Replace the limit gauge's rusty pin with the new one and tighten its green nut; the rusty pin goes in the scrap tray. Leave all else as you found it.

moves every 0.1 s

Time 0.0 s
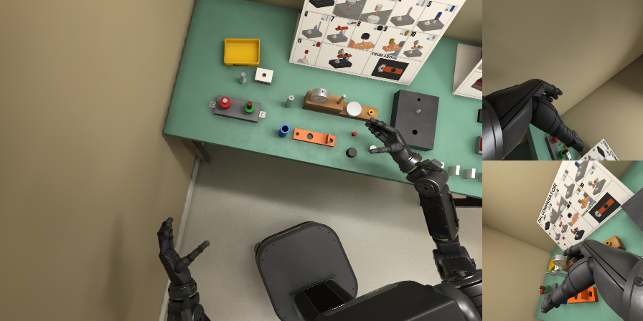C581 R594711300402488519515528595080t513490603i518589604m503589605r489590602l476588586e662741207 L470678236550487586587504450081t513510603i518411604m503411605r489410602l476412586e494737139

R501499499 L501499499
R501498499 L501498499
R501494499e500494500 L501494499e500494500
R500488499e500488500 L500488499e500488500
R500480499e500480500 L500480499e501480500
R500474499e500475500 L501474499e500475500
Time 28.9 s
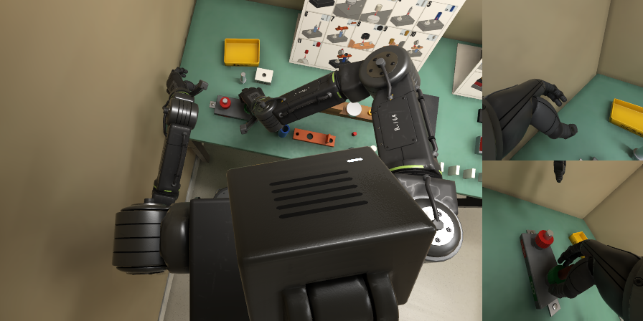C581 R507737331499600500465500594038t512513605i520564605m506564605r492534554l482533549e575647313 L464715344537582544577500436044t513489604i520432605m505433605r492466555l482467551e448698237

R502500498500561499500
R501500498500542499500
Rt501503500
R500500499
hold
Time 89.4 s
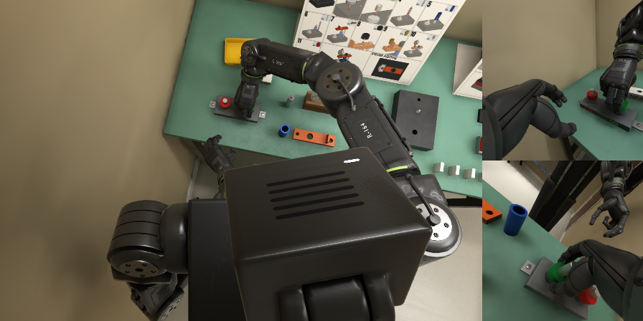C581 R508738330500600500472500404036t512515605i519564605m505564605r491534555l482533549e555653310 L489722296517582555578523442039t512487604i520434605m505435605r491466556l482467550e452688199

hold
hold
hold
R500499499500501500500t500505500i501495500m500495500l500500501
R500499499500503500500
R501499499500509500500t500505500i500495500m500495500e512502501
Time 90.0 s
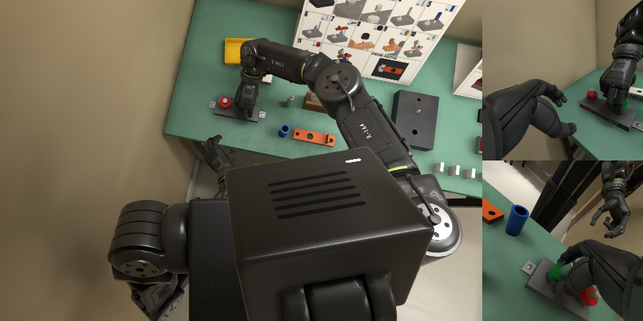C581 R508738330500600500472500404032t512517605i520561606m505562606r491534555l482533550e554654309 L489722296517582555578523442039t512487604i520434605m505435605r491466556l482467550e452688199

R501499499500517500500t501508498i499497499m500496498l501500500
R501500499501532500500t503525492i498489497m500488495r500500498l501500498
R501500499501548500500t505538483i498482494m499481492
R500499499501559501500t505538483i498481494m499481492r500500498l501500498
R500498499500565501500i498480494m499480492r500500498l501500498
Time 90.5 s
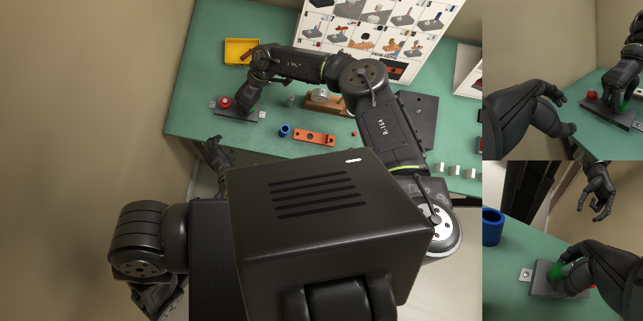C581 R508738330501600501434502425027t512520604i521559605m505560605r491534553l482533548e568652312 L489722296517582555578523442039t512487604i520434605m505435605r491466556l482467550e452688199

R500498499500567502500t505535484i497481494r500500498
R499499498500566502500t504531488i497484496m500484495r500500498l500500498
R499498498500555502500t503524492i497488497m501487496r500500498l500500498
R499498498499542502500t502518495i498491498m501491498r500500498
R499499498499532502500t501514496i498493498m501493498r500500498l500500498
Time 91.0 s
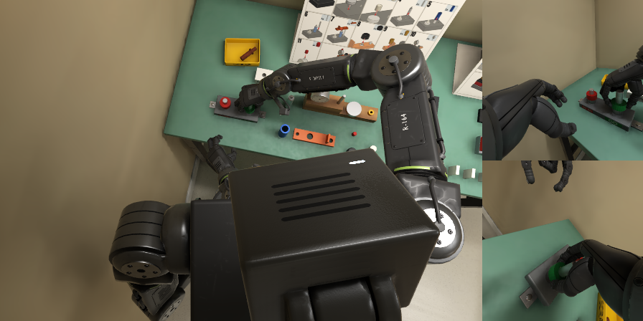C581 R508738330501600501400501491027t513519604i520559605m505560605r492534551l482533546e579642314 L490722296517582555578523442039t512487604i520434605m505435605r491466556l482467550e452688199

R499498498499527501500t501510498i499495499m500495499r500501498e473470509
R500498499500525501500t501508499i499497500m500496499r500501498l500501498e477476506
R500499500501532500500t503512498l500501499e483485503
R500499500501544499500t504520496i499494499m500493498r500501499e490495501
R500500500501556499500t505523494i499492498m500492497l500501500e501511498
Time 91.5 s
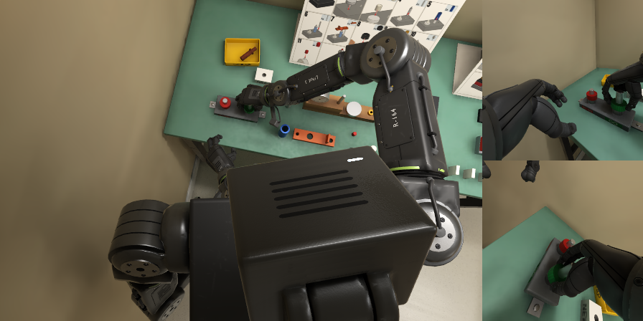C581 R507738330498600500407498537029t511516605i520558605m505559605r492535548l482534543e572633317 L489722296517582555578523442039t512487604i520434605m505435605r491466556l482467550e452688199

R501500499500563498500t504522494i499494498m500494498r500501499e514532493
R500500499499565498500t504520495i499495498m500495498l500501499e521552486
R501500499498566498500t503519496i499496499m500496499e517564480
R502500499498567498500e499556481
R502500499499567499500t505523494i499495499m501494498
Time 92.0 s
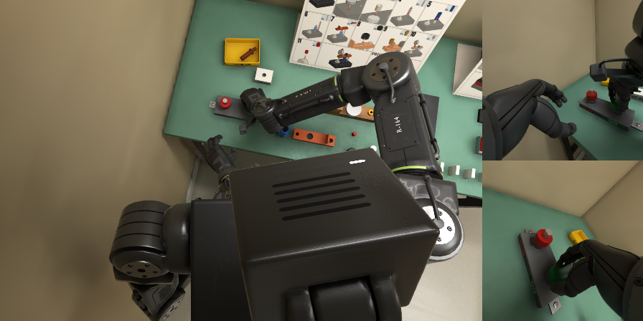C581 R507738330499600500468499595029t511517605i520558605m505558605r492536547l482535543e577650312 L490722296517582555578523442039t512487604i520434605m505435605r491466556l482467550e452688199

R501500499500557499500i499494498
R500500498500537499500t503520495m500494498
R500500499500519499500t503519495m500494498
hold
Rt503522494i499491498m500492497
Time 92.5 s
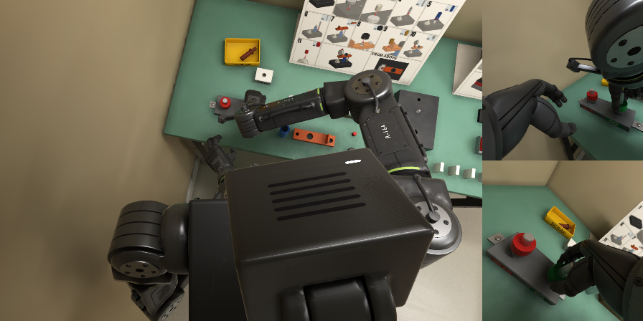C581 R507738330500600500518500598028t512518605i520559605m505559605r492536547l482535543e571659308 L489722296517582555578523442039t512487604i520434605m505435605r491466556l482467550e452688199

Rt504524493i498490498m500491497
Rt504525492
R500500499500498500500t502513497i499495499m500495499e499496502
R500500499500496500500t499500500i501500500m500500501
R500500499500484500500t500499500i500501500m500501500
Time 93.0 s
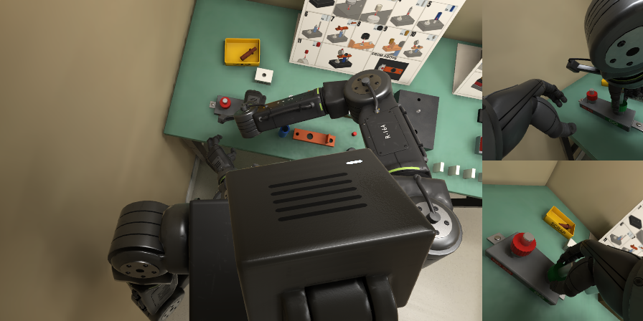C581 R508738330501600500517499599029t513517605i520559605m505559605r492536547l482535543e570659309 L489722296517582555578523442039t512487604i520434605m505435605r491466556l482467550e452688199

R500500499500465500500t500498500i500502500m500502500
R500500498500447500500t500498500i500502500m500502500e534483505
R501499498500437500500t500498500i500503500m500503500
R502499498499432500500t499498500i500502500e530469509
R502498498499430501500
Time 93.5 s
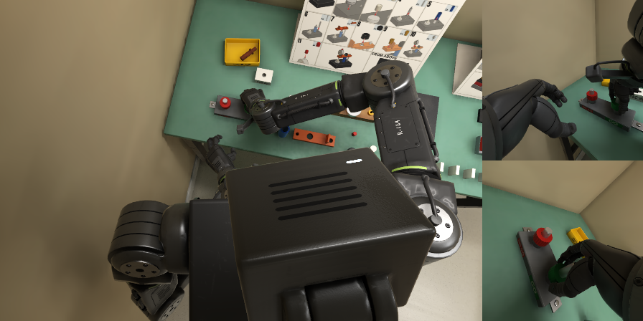C581 R507738330501600500455500590036t513514605i520563605m505563606r492536547l482535543e580652311 L489722296517582555578523442039t512487604i520434605m505435605r491466556l482467550e452688199

R502498498499430501500t500499500r500500502l500499503e502457514
R501498498500430501500t500501500i500501500r500499503
R501498499500430501500r500498504l501498505
R502498499500430501500r500499505l500500503e461471510
R502497500499430500500r500500503l500500503e463487505
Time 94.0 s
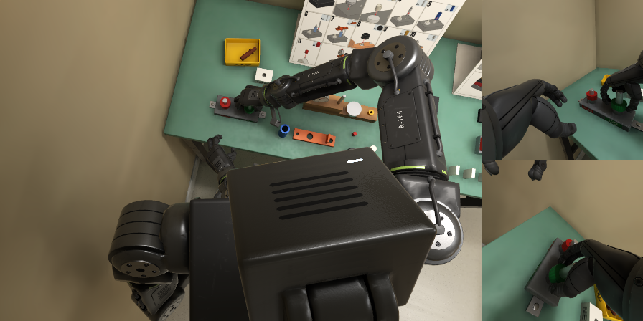C581 R507738330499600501401499517037t512514605i520564605m505564606r492534551l482533547e575637316 L489722296517582555578523442039t512487604i520434605m505435605r491466556l482467550e452688199

R503497499499430499500r500501503l500500501e471506500
R504498499500430498500r500500502l500500501e477523495
R505500500500430497500t500503499e474536490
R505501501501431497500e467543486
R504501501501431497500t500503499l501499501e456545481
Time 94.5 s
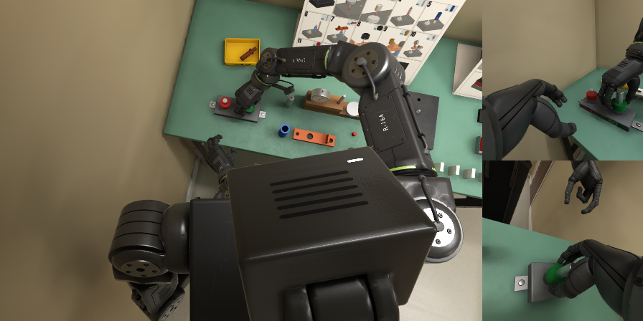C581 R507738330498600501429499429037t513514604i520564605m505564606r492534555l481534549e565644314 L489722296517582555578523442039t512487604i520434605m505435605r491466556l482467550e452688199

R504501500500443497500e457537480
R504500499499463498500
Rt500499500
Rr500500501
hold
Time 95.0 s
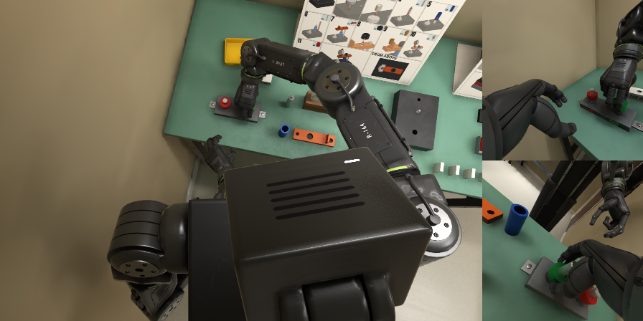C581 R508738330500600500472500404036t513515604i520564605m505564606r492534555l482533550e554654309 L489722296517582555578523442039t512487604i520434605m505435605r491466556l482467550e452688199

Rt500500501
hold
Rt500505500i500495500m500494499
R500500498500501499500m500494500
R501500498500505499500t500505500e507503500
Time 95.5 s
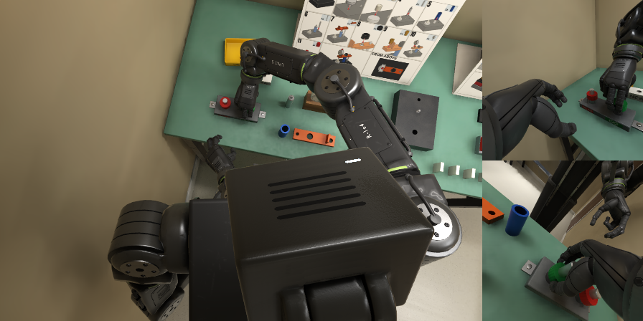C581 R508738330500600500472500404031t513517604i520561605m505561606r492534556l482533550e554654309 L489722296517582555578523442039t512487604i520434605m505435605r491466556l482467550e452688199

R501500499500511500500t500508499m500497499
R501500499501524500500t502526492i498489497m500489495r500500498l500501499
R501500499501541500500t505540481i497481494m500482491l500500498
R501499499501554500500t506540480i497480493m499481491r500500497
R500499498500563501500t506539482i498479493m499480492l501500498
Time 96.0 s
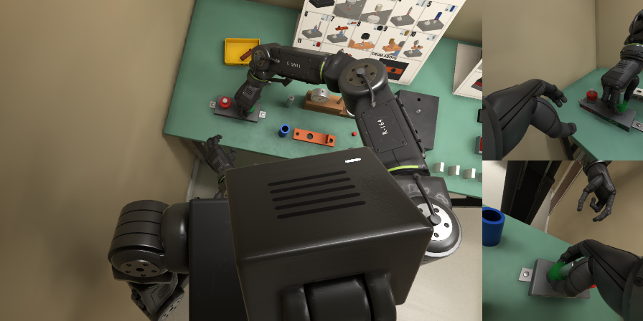C581 R508738330502600501434502425027t512520604i520560605m504560604r492534553l482533548e566653311 L489722296517582555578523442039t512487604i520434605m505435605r491466556l482467550e452688199

R500499498500566502500t506537484i498480494m499481493r500500498l501500498
R500499498500568502500t505533486i498483495m501483494r500500498
R499498499500561502500t503526491i497487497m501487496r500500498l500500498
R499498498500548502500t502520494i498490498m501490497r500500498l500500498
R499498498500536502500t502515496i498493498m501493498r500500498
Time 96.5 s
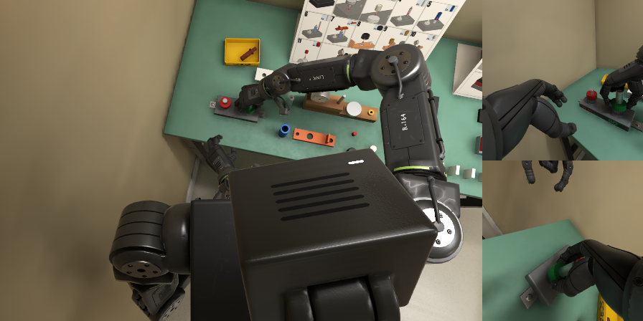C581 R508738330501600501400501495028t513519604i521560605m504560605r492534550l483533545e579643314 L490722296517582555578523442039t512487604i520434605m505435605r491466556l482467550e452688199

R499499498500528501500t501511498i499495499m501495499r500500498l500501498
R499498499500525501500t501509498i499496499m501496499r500500498e475474507
R500498499500524501500t502511498m500495499r499501498
R500499500500533500500t504519496i499493499m500493498l500501500e487490502
R500499500500545499500t505528491i498490497m500489496e495501500
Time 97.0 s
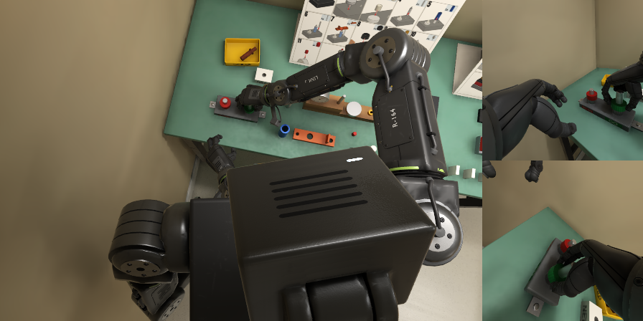C581 R507738330498600500406498533029t512516605i520558605m505559605r491535548l482534543e572633317 L489722296517582555578523442039t512487604i520434605m505435605r491466556l482467550e452688199

R500500500500557499500t505530490i498489497m500488496r500501499l500501500e505516497
R500500499500563498500t505529491m500490496e516536492
R500500499500566498500t505528492i499492498m499491497r500501499e522556484
R501500499499567498500t505526492m499493497e515564479
R502500499499567498500t505524494i499494499m500494498e496556480
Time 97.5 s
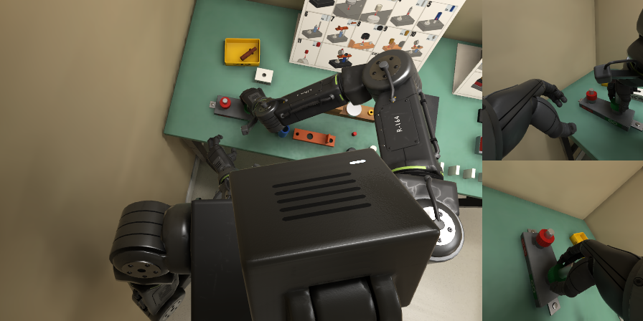C581 R507738330499600501463499593028t512517605i520558605m505558605r491536547l482535543e577647313 L490722296517582555578523442039t512487604i520434605m505435605r491466556l482467550e452688199

R501500499499567499500t505520495i499495499m500495498
R500500498500553499500t503518496i499495499m500496499e476530487
R500500498500533499500t502516497i500496499
Ri500495499
R500500499500506500500t503519495i499493498m500493498
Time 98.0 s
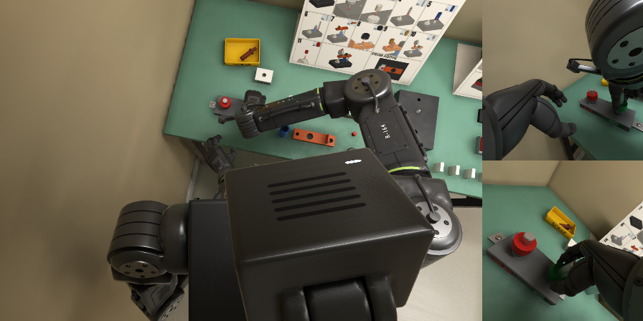C581 R507738330501600500517500598029t513518605i520560605m505559605r491536547l482535543e571659309 L489722296517582555578523442039t512487604i520434605m505435605r491466556l482467550e452688199

hold
Ri499492498
hold
R500500500500498500500t501508498i500496499m500497499
R500500500500494500500t500499500i499500500m500501500
R500500499500479500500t500499500i500501500
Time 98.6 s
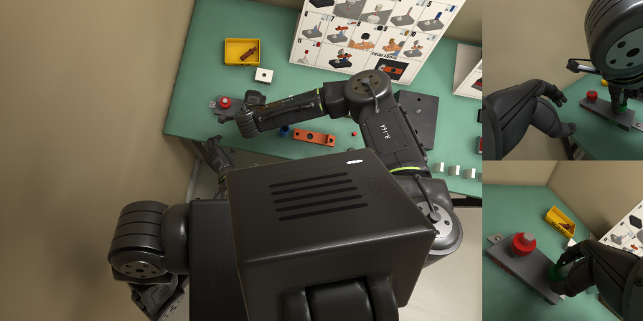C581 R507738330500600500517500599030t513517605i520560605m505559605r491536547l482535543e570659308 L489722296517582555578523442039t512487604i520434605m505435605r491466556l482467550e452688199

R500500499500461500500t500499500i500502500m500502500
R500499498500445500500t500499500i500503500m500502500e534481506
R501499498500436500500t500497500i500504500m500503500
R502499498500432500500i500502500e527467510
R502499497499430500500
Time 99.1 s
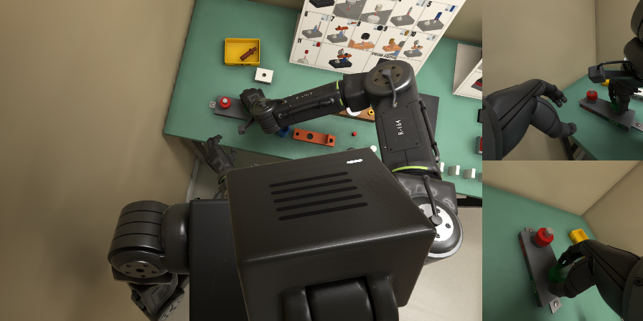C581 R507738330501600501452500588038t513513605i520564605m505563605r491536547l482535543e580651311 L489722296517582555578523442039t512487604i520434605m505435605r491466556l482467550e452688199

R502499498499430500500m500501500r500499502l500499502
R501498498499430500500t500501500r500498505l500499503
R501497499499430501500r500500504
R502497500499430501500m501500500r500500502l501498503e461472509
R502497500499430501500r500500502l501498503e464492504
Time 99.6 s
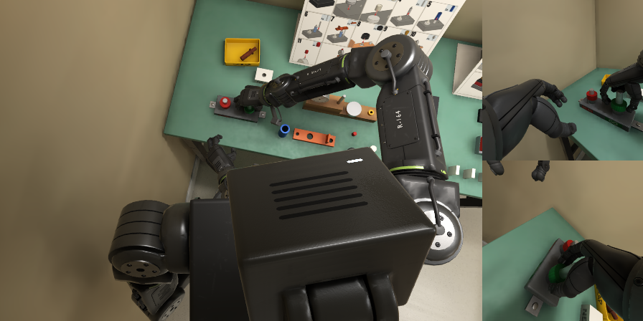C581 R507738330499600501401499513038t513513605i520564605m505564605r492535551l482534546e574636316 L489722296517582555578523442039t512487604i520434605m505435605r491466556l482467550e452688199

R503498499499430499500t499501500l500499503e473510498
R504499498500430498500e477527494
R505500499500430497500t498503499r500500502e474538489
R506501501500431497500t499504499e464544485
R505501501500432497500t499504499e454544480
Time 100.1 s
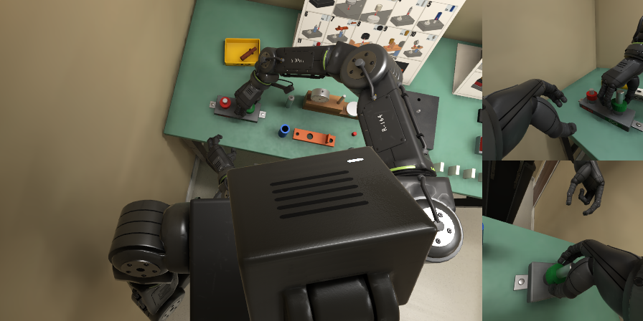C581 R507738330498600501432499427038t512513604i520564605m506564605r492534554l482533549e564645314 L489722296517582555578523442039t512487604i520434605m505435605r491466556l482467550e452688199

R505501500500446497500r500500501e458535481
Rt500500501
R503500498500484498500l501500501
R502500498500494499500
Rt501499500
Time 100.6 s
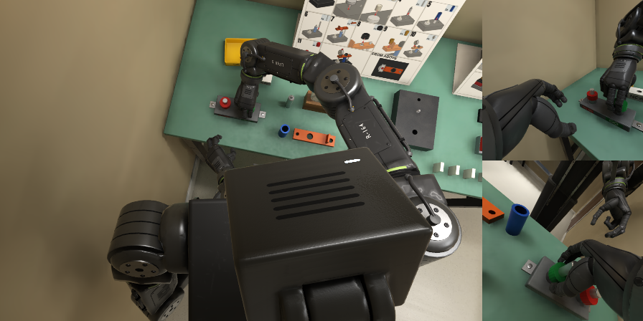C581 R508738330500600500473500404036t512515605i520564605m506564605r492534555l482533550e553654309 L489722296517582555578523442039t512487604i520434605m505435605r491466556l482467550e452688199

hold
Rt500502500m500499500
R500499499500501500500t500506500i500496500m500495500
R501499499500502500500
R501499499500507500500t500502500i500496501m500495500e510503501
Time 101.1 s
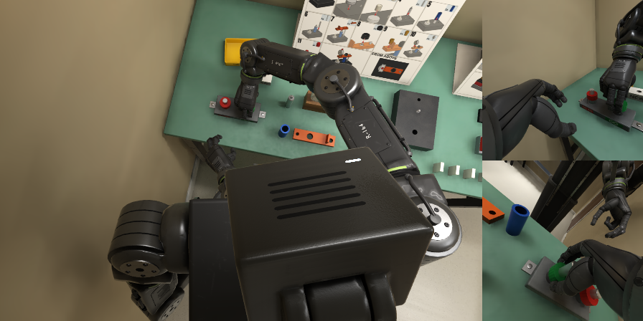C581 R508738330500600500472500404032t512517605i520561605m506562606r492534555l482533550e553654309 L489722296517582555578523442039t512487604i520434605m505435605r491466556l482467550e452688199

R501499499500514500500t500504499i500499500m500498499
R501500499500528500500t502522494i499491498m499489496r500500499l500500499
R501500499501544500500t504537485i498484495m499483493r500500497l500500498
R500499499501557501500t505538483i498483495m499481492
R500498499500564501500t505536485i498483495l501500498
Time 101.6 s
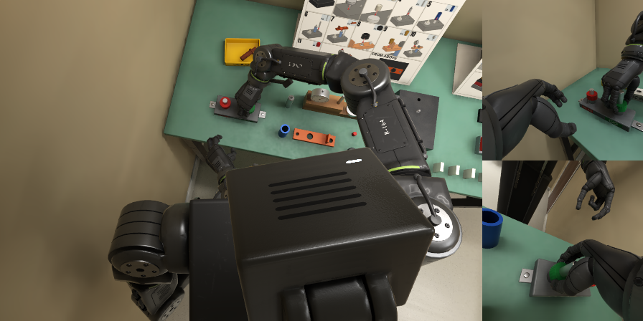C581 R508738330502600501431502428027t513520604i520560605m505561605r492534553l482533548e567653311 L489722296517582555578523442039t512487604i520434605m505435605r491466556l482467550e452688199

R499498499500566502500t504533486i498484495m499481493r500500498l501500498
R499499499500567502500t503530488i498485496m499484494r500500498
R499498499500559502500t502525492i498489497m500487496r500500498l500500498
R499498499500547502500t500519494i499492498m500490497r500500498l500500498
R499498499499536502500t500515496i499494499m500492498r500500498
